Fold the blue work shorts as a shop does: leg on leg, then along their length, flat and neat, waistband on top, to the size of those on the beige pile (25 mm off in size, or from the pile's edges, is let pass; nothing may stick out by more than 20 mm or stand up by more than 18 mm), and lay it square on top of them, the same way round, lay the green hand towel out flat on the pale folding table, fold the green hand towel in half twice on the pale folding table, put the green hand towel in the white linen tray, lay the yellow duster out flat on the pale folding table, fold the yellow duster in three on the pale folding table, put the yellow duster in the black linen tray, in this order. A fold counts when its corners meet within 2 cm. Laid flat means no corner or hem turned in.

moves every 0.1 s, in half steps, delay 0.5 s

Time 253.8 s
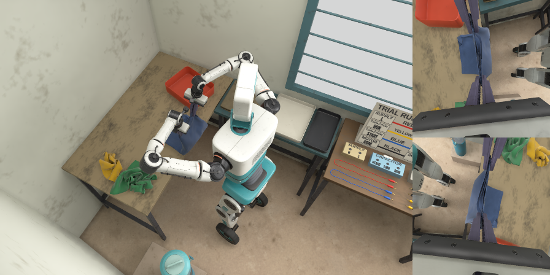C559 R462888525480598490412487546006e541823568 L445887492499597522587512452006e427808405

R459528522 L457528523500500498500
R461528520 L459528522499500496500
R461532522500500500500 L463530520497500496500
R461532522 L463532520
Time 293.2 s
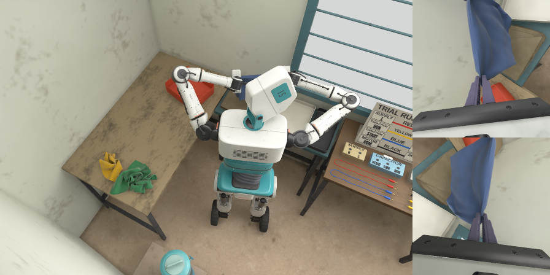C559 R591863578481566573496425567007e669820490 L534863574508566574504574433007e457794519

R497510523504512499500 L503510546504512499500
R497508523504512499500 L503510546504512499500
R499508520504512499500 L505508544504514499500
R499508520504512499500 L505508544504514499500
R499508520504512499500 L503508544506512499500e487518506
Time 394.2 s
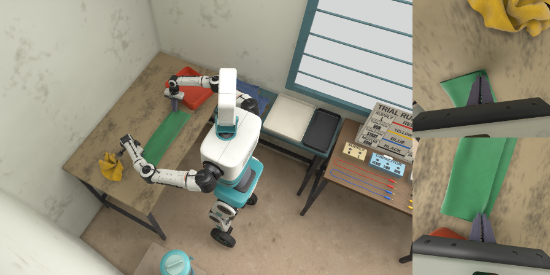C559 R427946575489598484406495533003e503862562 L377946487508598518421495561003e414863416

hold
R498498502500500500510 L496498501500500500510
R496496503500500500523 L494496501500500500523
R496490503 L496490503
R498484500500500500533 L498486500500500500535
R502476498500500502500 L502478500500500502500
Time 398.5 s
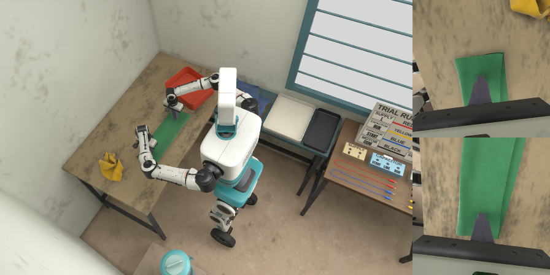C559 R430947558499600499412500548000e503859563 L394946491501600501412500548000e416862422

R541506480500520498500 L495506509500520500500
R551506474500520498500 L496508511500520500500
R553506474500520498500 L496508513500520500500
R551506474498520498500e533494519 L496508513500520500500
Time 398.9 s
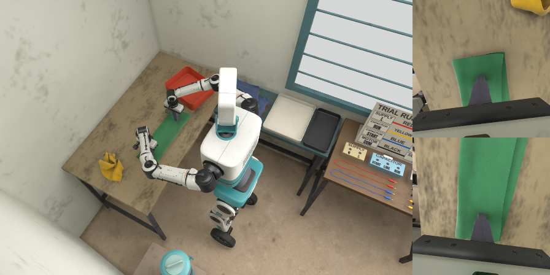C559 R431949557499600500414499552000e504860563 L394948491500600501415500552000e417863423

R547506475498522498500 L496508513500522500500
R545506473500522498500 L496508513500522500500
R542506471499520496500 L498508516500520500500
R540506472497520496500 L500508516500520500500
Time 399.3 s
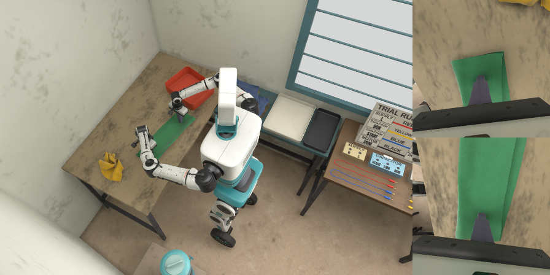C559 R440949552498600500423498564000e512860568 L393948493501600501423500564000e418863425

R538506472497522496500 L502508516500522500500
R538506472500522498500 L503508518502522500500
R538506470500520498500 L503508518502520500500
R538506470498520498500 L505508518500520500500
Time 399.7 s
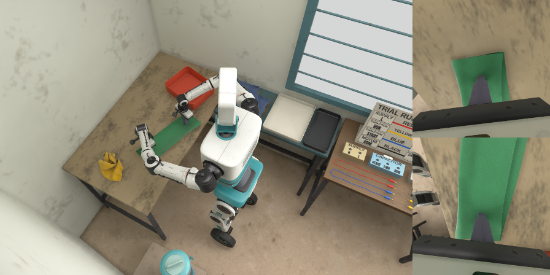C559 R449949547498600501434498575000e518859571 L392948496501600500434500575000e420863429

R536506468498520498500 L507508519500520500500
R534506469499522496500e507500503 L507508521500520500500
R534506469499522496500 L507508519500522500500
R526504474498516498500 L506506515502516500500
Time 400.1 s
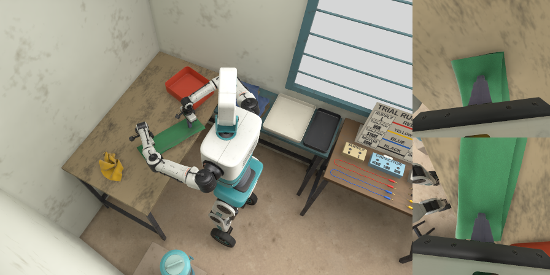C559 R456949541498600501446498584000e522859573 L392948499501600501447500585000e422863433

L503506510502508500500
L503508504
R504506499
hold
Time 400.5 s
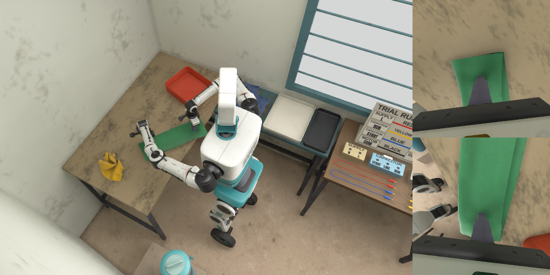C559 R463949534498600501460499592000e524860573 L393948503501600500460500592000e424863438

hold
hold
hold
R506488499498492500500
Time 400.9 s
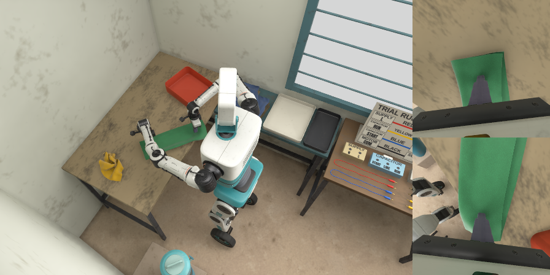C559 R464949533498600500463499593000e525860573 L394948504501600501463500593000e425863438

R510472499499484504500
R509468503497482509500
R507472505497482509514
R509480505499478510508
R513488504502472514510
R515492508502470514500
R518494510502470514515
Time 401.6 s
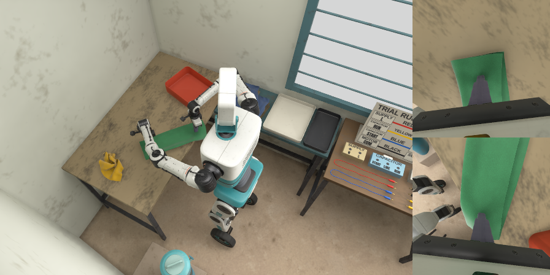C559 R466945532496600499456499590000e529858575 L394948504501600501463500593000e425863438

R518494510502470514500
R520494509502470514506
R522494509502470514500
R521494507502472514505
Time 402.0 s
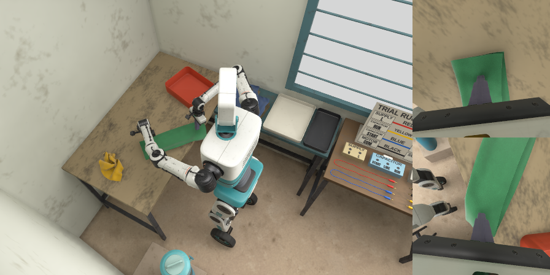C559 R468941534487599498440494580007e538855577 L394948504501600501463500593000e425863438

R519496507502472514500
R520498509502470514505
R519498507502470514500
R517498506502470514505
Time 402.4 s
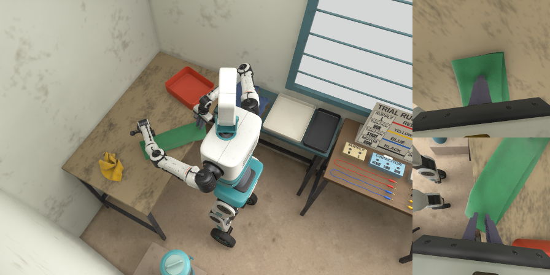C559 R472939536477597495425485564021e551853578 L394948504501600501463500593000e425863438

R515498504502470514500
R511498504502472514508
R509500505504472516500
R507502505509472517508
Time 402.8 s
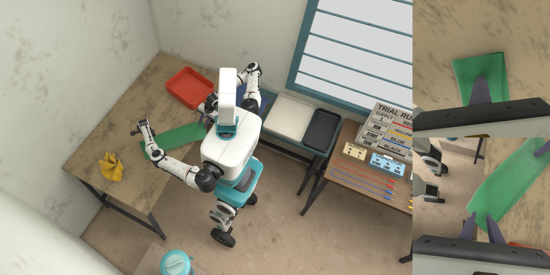C559 R477938537468594491415476546031e563851576 L394948504501600501463500593000e425863438

R507504503511472519500
R505506503511474519508
R505508503511474519500
R505508503511472521508
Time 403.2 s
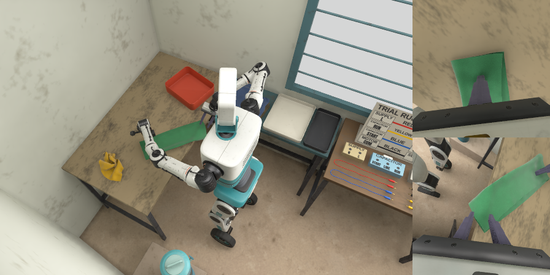C559 R480938538461591485410465526044e572849574 L394948504501600501463500593000e425863438

R504510501509472521500
R502512502509474519508
R500514502511474519500
R500512500511474519500
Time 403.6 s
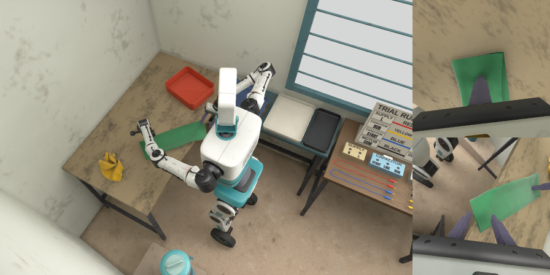C559 R481939538452586483413452504060e579847572 L394948504501600501463500593000e425863438

R500508500506484511500
hold
hold
hold
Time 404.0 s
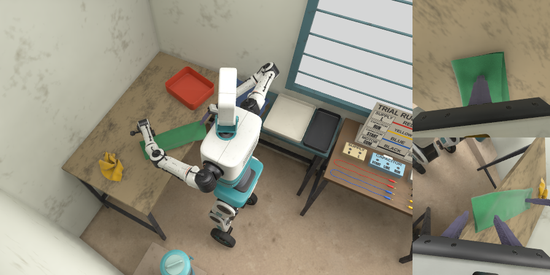C559 R482941538443580479422440482076e582846570 L394948504501600501463500593000e425863438

R491516497
R485532494
R483538492
R483532494
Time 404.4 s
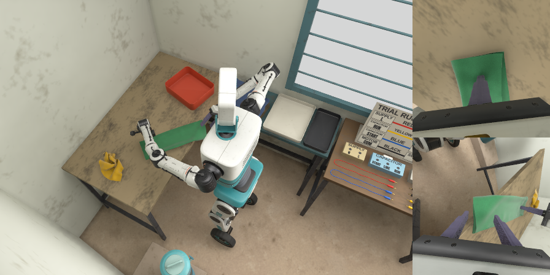C559 R482942539440576476429435472076e582846570 L394948504501600501463500593000e425863438

R487526496
R490522498
R492516499
R496510499
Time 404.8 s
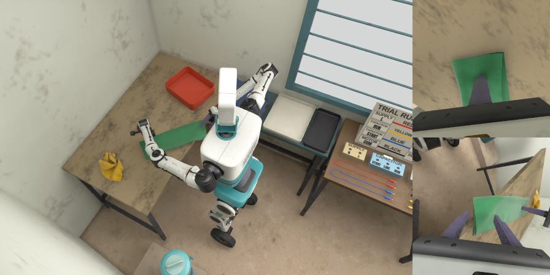C559 R480947538440576476429435473076e577850572 L394948504501600501463500593000e425863438

R498504500
hold
R498500500500500500482
R500500500
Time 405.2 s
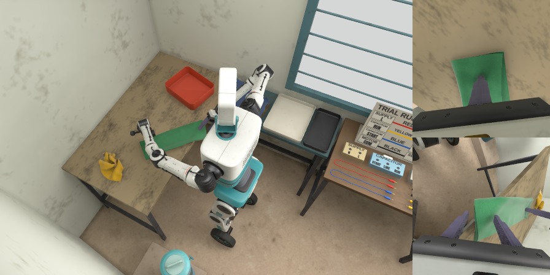C559 R478952536440576476429435473076e573853573 L394948504501600501463500593000e425863438

hold
hold
hold
hold
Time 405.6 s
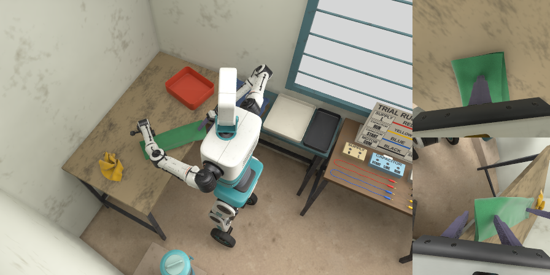C559 R477953536440576476429435473076e573854573 L394948504501600501463500593000e425863438

R500500500500500500482
hold
R502500502500500498490
R500496502
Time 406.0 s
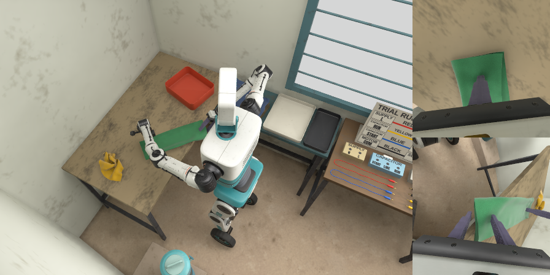C559 R477953536440576476429435473058e573854573 L394948504501600501463500593000e425863438

R503496504502500498490
R502492502
R502492502500500498490
R500494502
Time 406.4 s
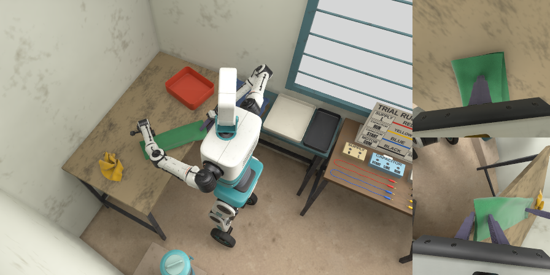C559 R477952536439576476429435473031e573853573 L394948504501600501463500593000e425863438

hold
R502500502
R502500502500500500494
R500500502500500500490
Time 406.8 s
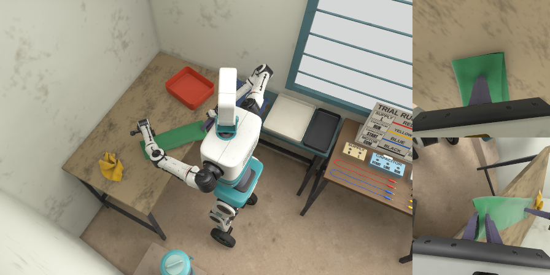C559 R477950536440576476429435472017e574852573 L394948504501600501463500593000e425863438

R500500502
R502500502500502500493
R502500502500502500493
R502502502500500498494
hold
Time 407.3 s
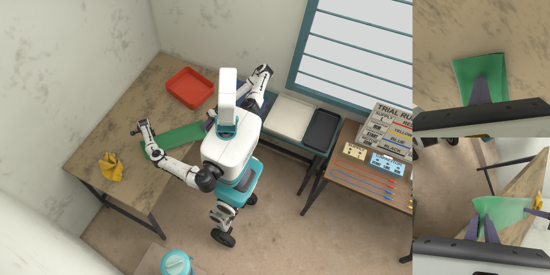C559 R477949536440576476429435472013e574852573 L394948504501600501464500593000e425863438

hold
hold
hold
hold
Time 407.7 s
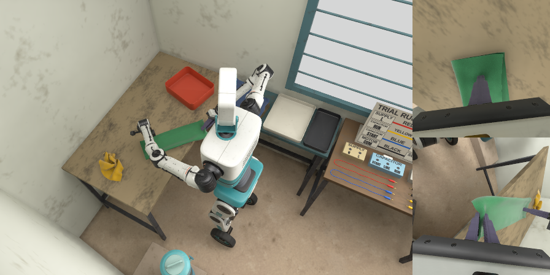C559 R477949536440576476429435473013e574852573 L394948504501600501464500593000e425863438

R485480496503500493500 L498494498e496488501
R468460491506500487500 L496480499500498500500
R461452486506500485500 L493470497500496500500
R461452484506500487500e456496515 L495464497500496500500
R459452484506500487500 L495460495500496500500
R455452484504500485500 L497462492500496498514
